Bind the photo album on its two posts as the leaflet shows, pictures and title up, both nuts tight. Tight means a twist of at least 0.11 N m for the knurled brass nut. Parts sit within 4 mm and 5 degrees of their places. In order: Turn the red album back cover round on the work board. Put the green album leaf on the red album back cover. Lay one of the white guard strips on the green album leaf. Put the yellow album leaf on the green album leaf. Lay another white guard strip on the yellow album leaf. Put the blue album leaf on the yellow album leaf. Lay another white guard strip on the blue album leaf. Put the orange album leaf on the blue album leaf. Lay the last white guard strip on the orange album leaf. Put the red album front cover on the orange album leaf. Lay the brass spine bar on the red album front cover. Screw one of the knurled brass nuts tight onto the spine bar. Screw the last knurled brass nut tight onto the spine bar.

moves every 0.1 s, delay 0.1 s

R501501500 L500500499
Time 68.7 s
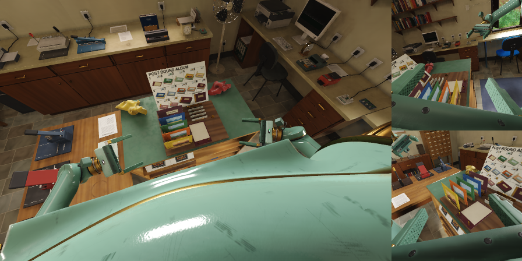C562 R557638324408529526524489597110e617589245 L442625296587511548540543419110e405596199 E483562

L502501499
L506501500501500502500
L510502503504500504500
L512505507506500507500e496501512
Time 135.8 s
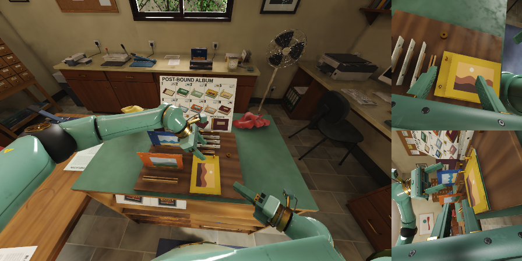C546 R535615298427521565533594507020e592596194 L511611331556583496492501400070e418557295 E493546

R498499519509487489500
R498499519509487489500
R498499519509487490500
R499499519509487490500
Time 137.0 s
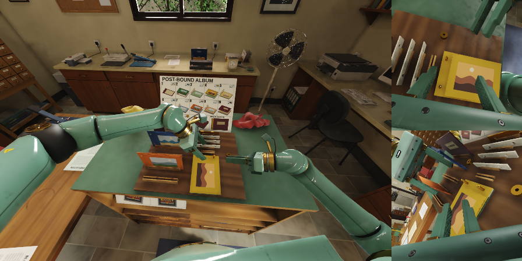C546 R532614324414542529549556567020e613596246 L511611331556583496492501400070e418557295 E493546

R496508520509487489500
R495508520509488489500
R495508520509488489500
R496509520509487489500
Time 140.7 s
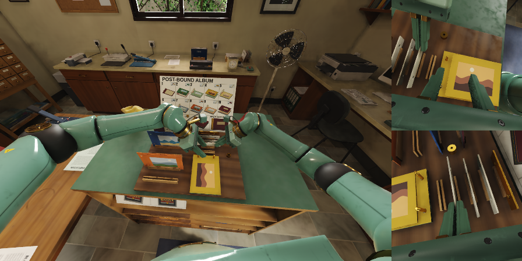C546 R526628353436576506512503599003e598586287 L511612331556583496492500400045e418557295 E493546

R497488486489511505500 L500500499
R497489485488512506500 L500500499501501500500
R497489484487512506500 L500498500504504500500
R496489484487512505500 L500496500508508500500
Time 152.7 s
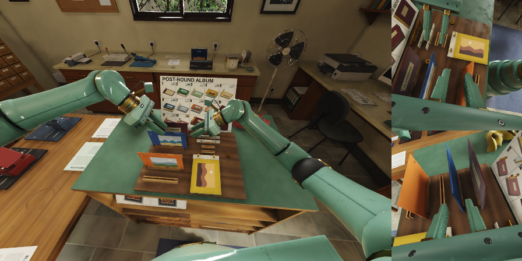C546 R495606352421561506508500600032e582589294 L470584335561579496492501400026e389545281 E493546

hold
L500501500
hold
R499502500
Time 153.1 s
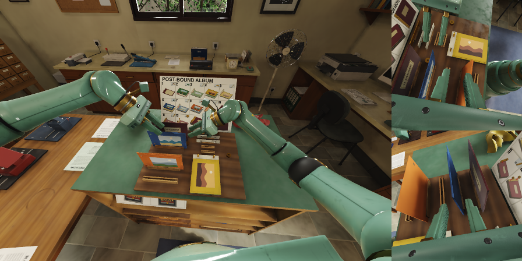C546 R494606352421561506508500600032e581589293 L469584335562579496492501400026e389545281 E493546

R497504500500501499500
R492507500
R487510500
R484513501
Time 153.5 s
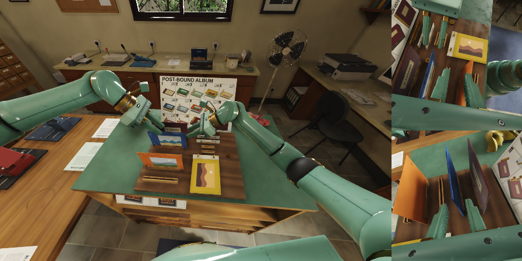C546 R490609353422562507509500600032e579589294 L469584335562579496492501400026e389545281 E493546

R485513501
R488511500
R492507500
R495504500
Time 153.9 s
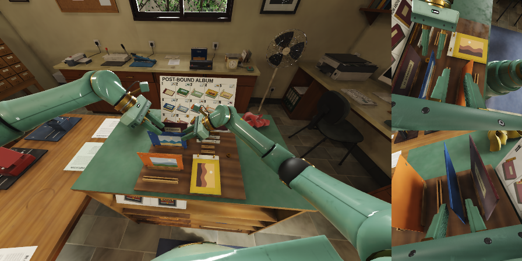C546 R485613353422562507509500600032e574591294 L469584335562579496492501400026e389545281 E493546

R498502500
hold
hold
R501501500500501500469 L500501499500500500540
L500501499500500500540
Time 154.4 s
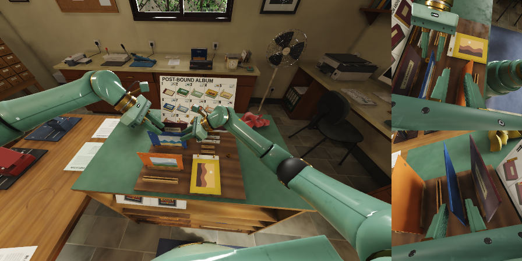C546 R485614353422562507509500600032e574591294 L469584335562579496492501400031e389545281 E493546

L500501499500500500539
hold
hold
hold
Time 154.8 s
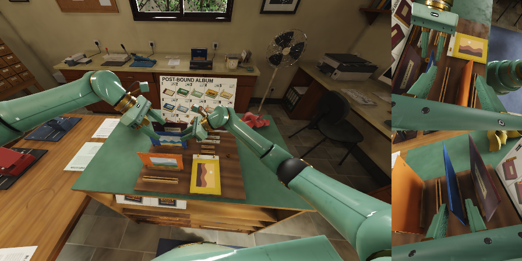C546 R485614353422562507510500600020e574591294 L469584335562579495492501400070e389545281 E493546

L500500500
hold
R500498499
R500493499
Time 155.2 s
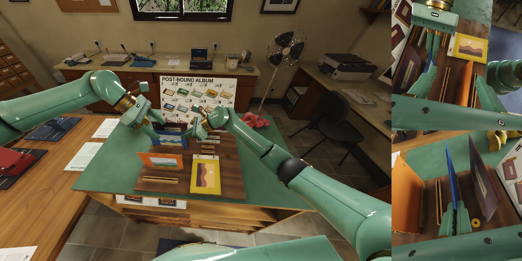C546 R485613353422562508510500600004e574591294 L469584335562579495492500400070e389545281 E493546

R504486499
R513479498
R526478496497502501500
R540482493493504502500e530497492
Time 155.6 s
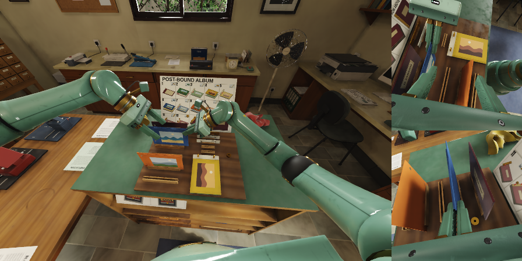C546 R491605352422562508511502599004e580588295 L469584335562579495492501400070e389545281 E493546

R548487490490506502500
R550491488487507502500
R544494487484508502500
R533498488484510503500
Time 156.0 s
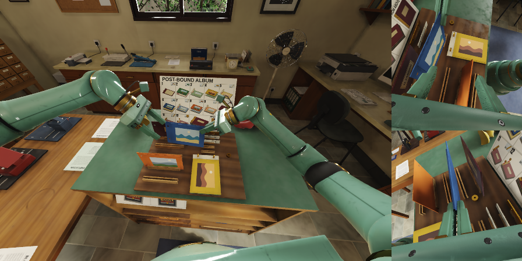C546 R511600348421561505522520596004e594587288 L469584335562579495492501400070e389545281 E493546

R522501488484510504500
R514504487485510504500
R510505488485511504500
R509505488485511505500e505511483
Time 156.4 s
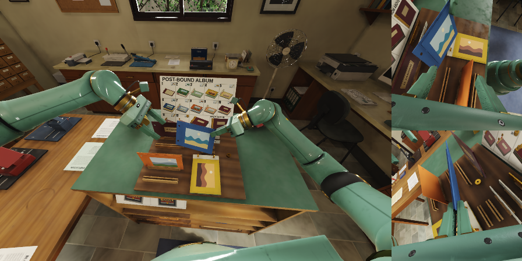C546 R518601343418557505535542584004e600590281 L469584335562579495492500400070e389545281 E493546

R509505488485511505500
R509505488486511505500
R509506487487512506500
R508507486487512507500
